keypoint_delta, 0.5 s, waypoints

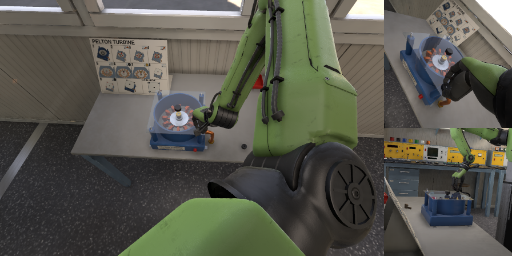R 35 571 364, 3 100 -3, -43 4 90, 16, tips 14 30 124, 24 61 125, 5 61 125, -10 43 56. Base. Head -37 57. Camera 747, 0 84 54, 100 0 0

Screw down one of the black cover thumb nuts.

R498500500504500496499500505t500498500i500504501m500504500r500500500
